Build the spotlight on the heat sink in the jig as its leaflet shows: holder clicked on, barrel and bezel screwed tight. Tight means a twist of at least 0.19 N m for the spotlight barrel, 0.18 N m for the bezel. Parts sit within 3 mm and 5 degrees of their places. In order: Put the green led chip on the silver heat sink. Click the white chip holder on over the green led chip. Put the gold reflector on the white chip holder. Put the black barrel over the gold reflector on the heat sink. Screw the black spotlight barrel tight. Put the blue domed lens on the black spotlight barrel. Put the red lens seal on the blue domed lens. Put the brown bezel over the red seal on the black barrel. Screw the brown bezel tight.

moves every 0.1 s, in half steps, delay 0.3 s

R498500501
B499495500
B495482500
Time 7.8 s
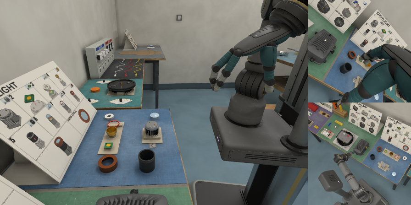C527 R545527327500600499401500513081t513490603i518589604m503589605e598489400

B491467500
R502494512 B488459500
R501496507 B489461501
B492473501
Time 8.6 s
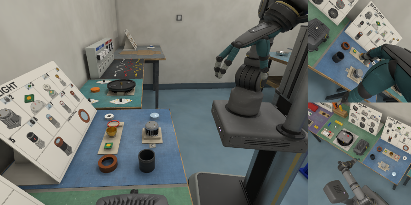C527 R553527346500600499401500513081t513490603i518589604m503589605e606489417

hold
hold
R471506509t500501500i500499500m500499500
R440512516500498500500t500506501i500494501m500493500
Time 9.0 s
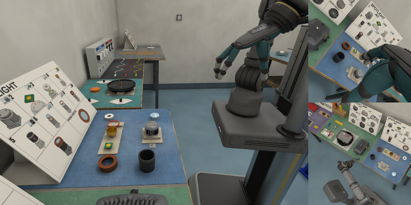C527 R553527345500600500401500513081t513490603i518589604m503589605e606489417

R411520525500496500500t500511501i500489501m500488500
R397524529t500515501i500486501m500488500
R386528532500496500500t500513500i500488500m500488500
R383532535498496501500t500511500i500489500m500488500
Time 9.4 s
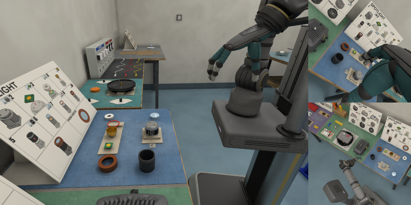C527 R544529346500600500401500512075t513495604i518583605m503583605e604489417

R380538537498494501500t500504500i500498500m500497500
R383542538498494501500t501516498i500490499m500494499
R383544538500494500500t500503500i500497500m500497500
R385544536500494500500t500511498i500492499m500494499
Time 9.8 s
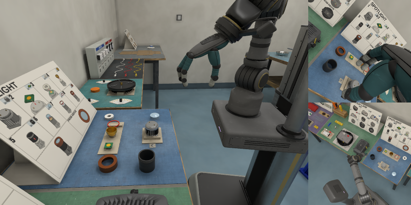C527 R527534351501600500400501510049t513509605i518570606m503570605e600489415

R383544535498494501500t499496500i500502500m500499500
R383548532498494501500
R385554531498494501500t500494501
R388558531498494501500
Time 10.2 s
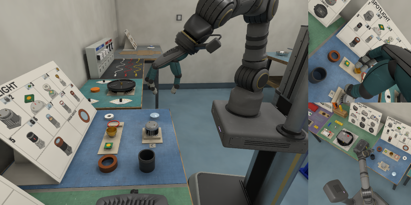C527 R504543357501600500400501506034t513518604i518563605m503566605e588492412

R392564530500494503500
R397568529500494503500
R402576527
R408582524498496501500
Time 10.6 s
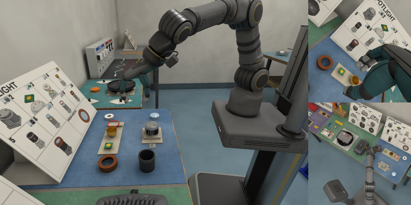C527 R486551362501600500400501503042t513512604i518566605m503567605e578496410

R419590521498494501500
R431594521
R450592515498496501500
R468582511498496501500
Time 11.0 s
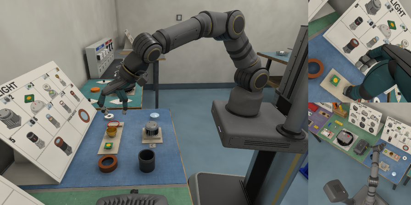C527 R469565366501600500400501500042t513512604i518567605m503567605e564505408

R485566507
R494548505
R500526503
R501512502
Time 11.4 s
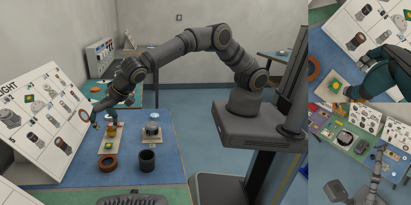C527 R461580369501600500400501497042t513512604i518567605m503567605e555514407

hold
hold
hold
hold
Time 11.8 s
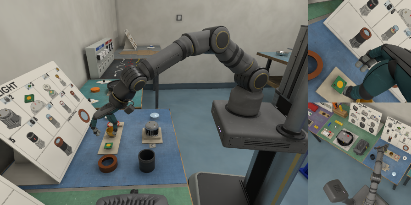C527 R461585369501600500400501496042t513512604i518567605m503567605e554516406

hold
R500496503
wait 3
R501510504
R501522507
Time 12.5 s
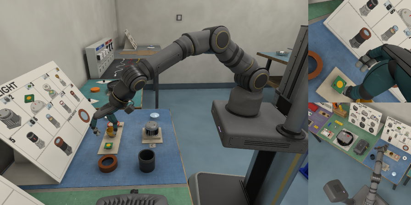C527 R461585369500600499400500497042t513512604i518567605m503567605e554516406

R501536507
R501542504
R501550502
R500554500
R500544500
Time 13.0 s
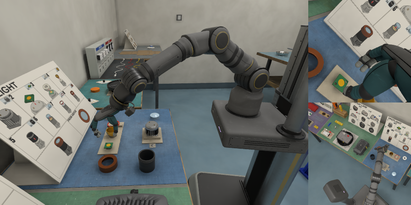C527 R460588370500600499400500497042t513512604i518567605m503567605e553516406

R501530502t500504500i500497500m500498500
R500514503i500498500m500499500
R500508503t500508499i500496500m500498500
Rt500504500i500496500m500496500
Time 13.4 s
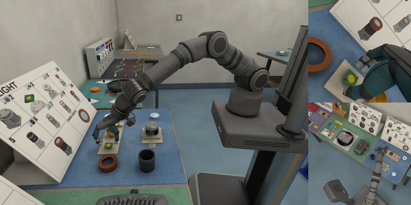C527 R461597370501600500400501497042t513512604i518567605m503567605e552520405

R500500500500498500500t500504500i500494500m500491500
Rt500503500m500490500
R501498502500500500500t500503500i500495500m500496500
R500500503t500499500i500495500m500501500
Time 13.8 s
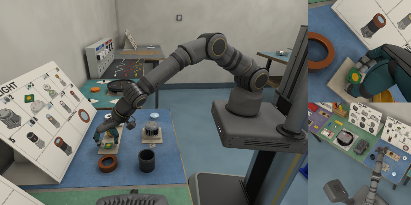C527 R461600370500600499400500497033t513518604i518563605m503564605e551521404

R501500502500500500500t500503500i500499500m500501500
Rt500508498i500497499m500498499
R501500502500500500500t501512497i500496498m500496499
R501496502i500495498
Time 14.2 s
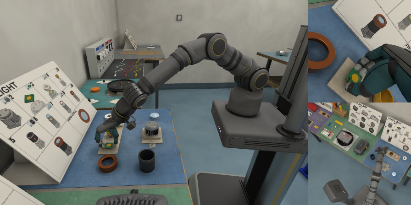C527 R461600370500600500400500496026t513519605i518558605m503558605e551520404

R500490503i500493498m500495499
R500476503t501509498
R500464503
R498458501i499493499
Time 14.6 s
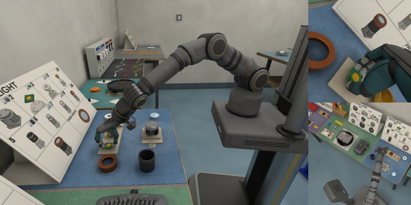C527 R461600370501600500400500496024t513522604i518558605m503558605e551520404

R498458501
R500470503
hold
hold
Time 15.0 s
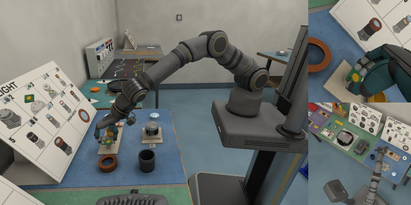C527 R461594370500600500400500496024t513521604i518557605m503557605e553518405

hold
R515484508
R530468517500498500500
R557460528498498501500
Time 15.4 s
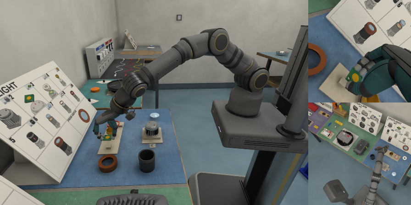C527 R461591370500600500400500496024t513521604i517557605m503557605e553517406

R579464536498496501500
R601472546
R612478553500496500500
R616484557
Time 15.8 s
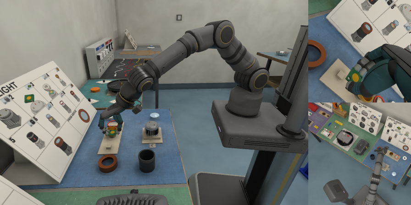C527 R467586373500600499400500495024t513521604i517557605m503557605e557511408

R613490557500498500500
R602498550500498500500
R584504542500498500500
R556516526
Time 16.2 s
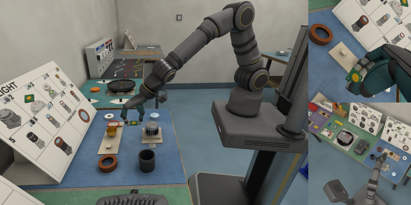C527 R486583382499600499400498493023t513521604i517557605m503557605e573498412

R528524515
R509522505
hold
Rt499510498
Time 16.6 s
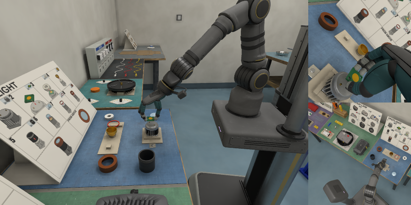C527 R500584388498600499400498492023t513521604i517557605m503557605e586492416

hold
hold
hold
R500502503
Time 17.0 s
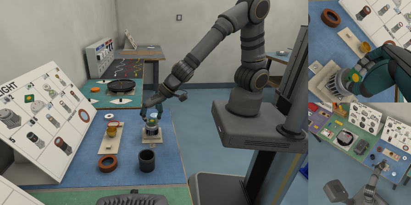C527 R500586388498600499400498492024t513521604i517557605m503557605e585492415

R498504504
R497506503
R498506501
R500508500
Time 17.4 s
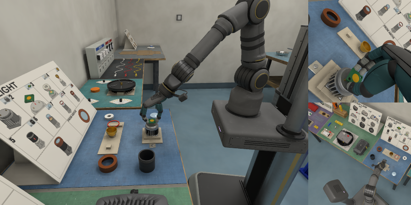C527 R500586388498600499400498492024t512521604i517557605m503557605e585492415

R500508500t502510498
hold
hold
hold
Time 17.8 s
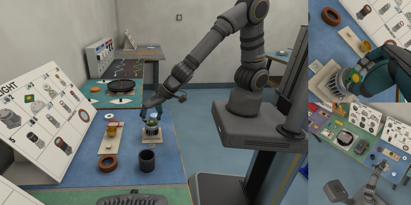C527 R500587389498600499400498492024t512521604i517557605m503557605e584492415

R500500503
R500496503
R498496501500504500500
R497496500500508500500
R497500500
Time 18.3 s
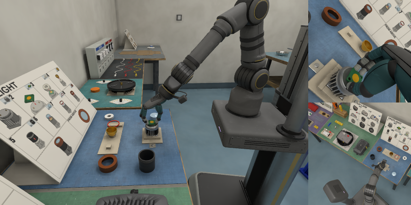C527 R500588389498600499400498492024t512521604i517557605m503557605e584493414

R497504503
hold
hold
hold
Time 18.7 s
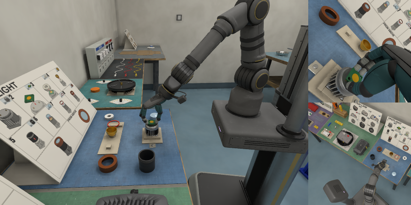C527 R499587388499600499400498496024t513521604i517557605m503557605e584493414

Rt500505499i500497499m500498499
Rt499500500i500499500m500499500
Rt500499500i500501500m500501500
Rt500498500i500502500m500502500
R501502502t500497500i500502500m500503500
R501500502t500496500i500503500m500503500
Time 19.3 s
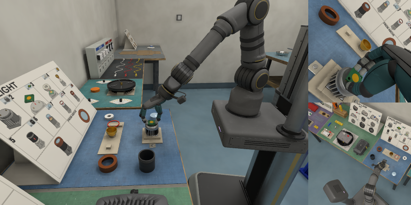C527 R499588388498600499400498496025t513520604i517558605m503557605e584493414

R500486500499498498500t500493500i500505500m500505500
R495472504t500494500i500503500m500503500
R471468519500500500500t500492500i500507500m500507500
R445476538500502500500t500489500i500511500m500511500
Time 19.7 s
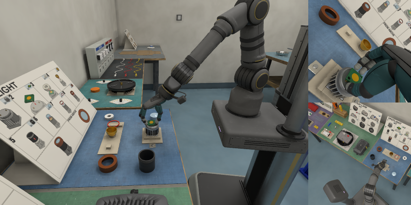C527 R500587388499600499400499495032t513517604i517562605m503561605e584493414

R418488558t500491500m500511500
R403494571500504500500m500507500
R393500578
R389504579500504500500i500501500
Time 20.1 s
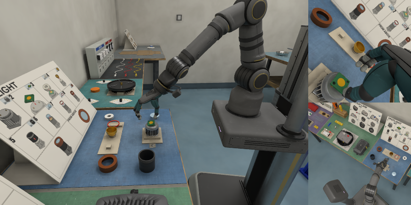C527 R494583392499600499400499496050t513507604i517570606m503570605e583493416

R390508581e420552551
R392510580500504500500
R395514580
R397520576501504502500
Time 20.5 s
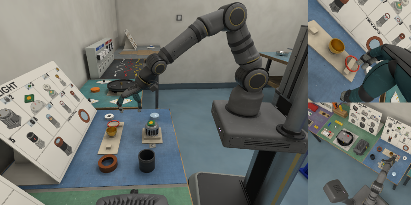C527 R473583407500600499400500498058t513504604i517574605m503575605e567501423

R409530566
R429538552501504502500
R453542531
R476540515
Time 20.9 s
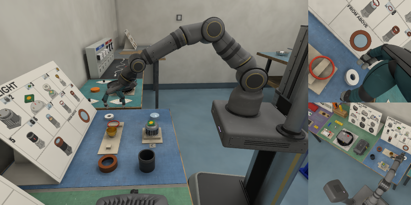C527 R456586418501600499400501500058t513504604i517574605m503575605e557510430

R490528503
R498512501500500500500
hold
hold
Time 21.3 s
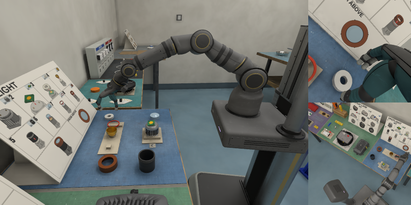C527 R449593424501600500400501501058t513504604i517574605m503575605e549521432

R500500500
R502498499t500505501i500498500m500497500
R505484496t500507501i500496500m500495500
R511468491t500506500i500496500
R527458480500498500500i500495500m500495500
R550456466t500503500i500496500m500496500
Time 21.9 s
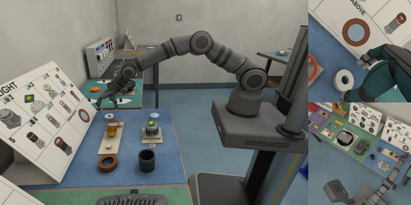C527 R448594424501600500400501501057t513504604i517574605m503574605e548522432

R573462450500498500500t500503500m500498500
R589468439500498500500t500501500m500499500
R601476434t500502500i500498500m500498500
R607480434499498498500t500499500i500499500m500499500
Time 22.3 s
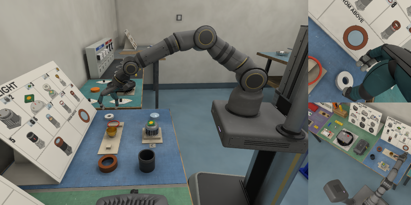C527 R452588420500600500400500500045t513511604i517568605m503568605e552516431

R609484430499496498500t500499500
R610486426
R611490423
R608494426500498497500
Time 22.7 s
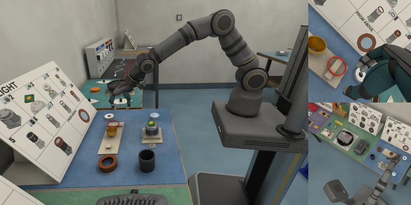C527 R469583409500600500400500499041t513512605i517566605m503566605e565502424

R595500433
R579506445502498499500t500501500
R552516462
R527522480499498498500
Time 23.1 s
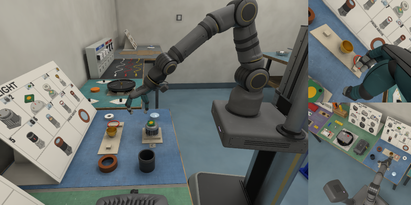C527 R488581396500600499400500498042t513511605i517566605m503566605e579494418

R510518494499498498500
R504510499
hold
hold
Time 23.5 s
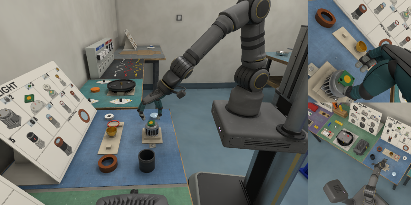C527 R499583389500600500400500497042t513512605i517566605m503566605e585492416

hold
R498500501
hold
R500506503
R500512503
R498514504
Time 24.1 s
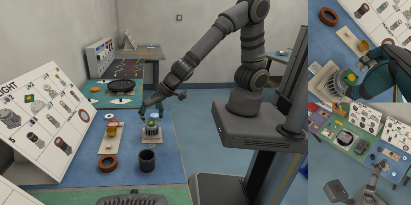C527 R500585388500600500400500496042t513512605i517566605m503566605e585492415

R497512503
R498508501
hold
hold
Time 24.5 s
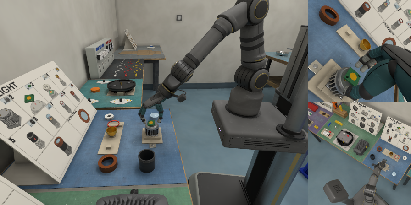C527 R500586389500600500400500496041t513512605i517566605m503566605e584492415

R500500503t500503500i500497500m500497500
Rt500504500m500498500
Rt500502500m500498500
Rt500503500i500498500m500498500
Ri500497500m500497500
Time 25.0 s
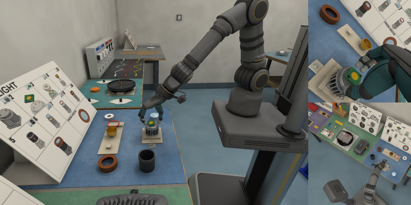C527 R500587389500600500400500496039t513513605i517565605m503565605e584493415

Rt500504500i500495500m500495500
Rt500505500i500495500m500495500
Ri500494500m500495500
Rt500504500m500495500
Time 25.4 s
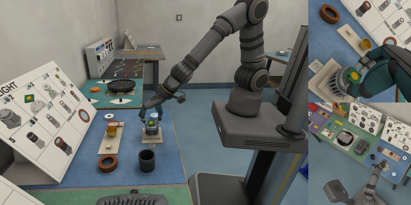C527 R500587389500600500400500496033t513516605i517562605m503562605e584493415

Rt499500500i500499500m500499500
Rt500504499i500497499m500499499
Rt500507498i500496498
Ri500496499
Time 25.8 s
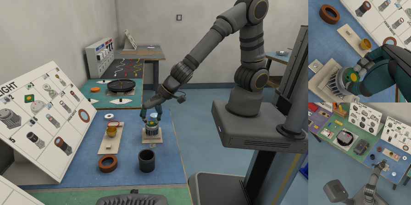C527 R500587389500600500400500496024t513520605i517557606m503556606e584493415

R498502501t500507499i500496500m500498500
R498502501t500507499i500495500m500497500
Ri500495499
Rt501508498
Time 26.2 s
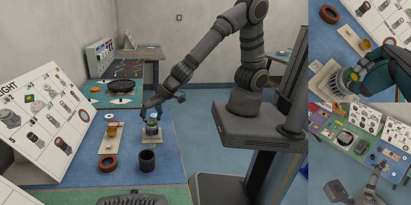C527 R500587389500600500400500496020t513523604i517555605m503556605e584493415

hold
hold
R501502502500494500500
R503502503500490500500
R503502503500490500500
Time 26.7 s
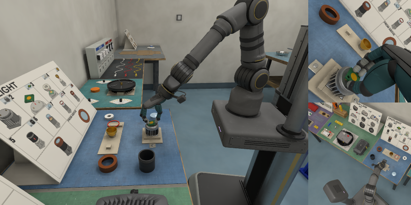C527 R500587389500600500400500496020t513523604i517554605m503556605e584493415

hold
hold
hold
Rt500505499i500496499
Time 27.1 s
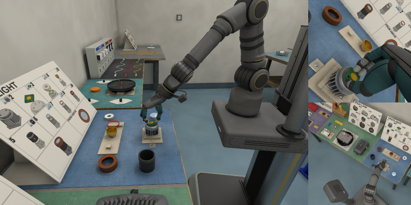C527 R500587389500600500400500491019t513523604i517554605m503556605e584492415

Rt500502500i500499500m500499500
Rt500499500i500501500m500501500
Rt500499500i500502500m500502500
Rt500498500i500503500m500503500
Rt500498500i500503500m500503500
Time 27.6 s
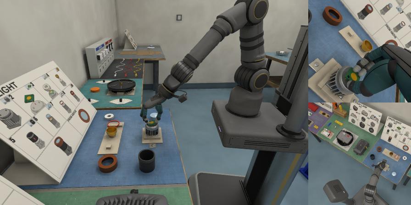C527 R500587389500600500400500491020t513523604i517554605m503556605e584492415

Rt500494500i500508500m500507500
Rt500494500i500511500m500507500
Rt500495500i500511500m500505500
Rt500497500i500504500
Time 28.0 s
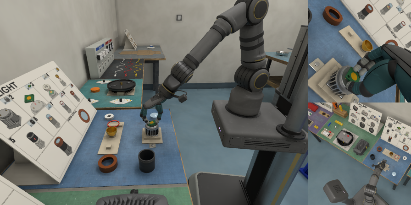C527 R500587389500600500400500491025t513520604i517556605m503559605e584492415

Ri500499500
hold
hold
R497484503
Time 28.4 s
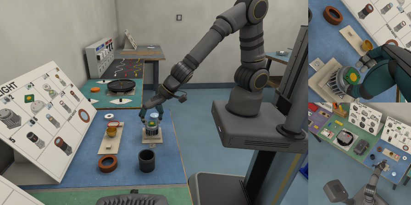C527 R500587389500600500400500491038t513515604i517566605m503565605e584492415

R492470506t500497500i500502500m500503500
R468470521t500491500i500508500m500508500
R441480539t500490500i500509500m500509500
R414492556
R399498569
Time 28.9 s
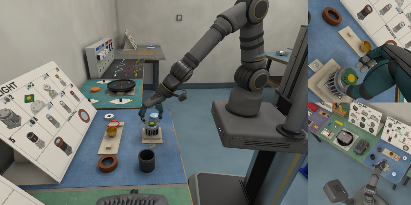C527 R500585389500600500400500491039t513514604i517565605m503565605e585492416

R391500575
R388504578500502500500e420548551
R388508575
R388512575
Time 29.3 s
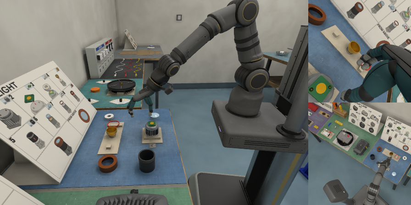C527 R485583399501600500400501491057t513504604i517574605m503574605e573497422

R392516574
R397522573
R412530563
R430536550
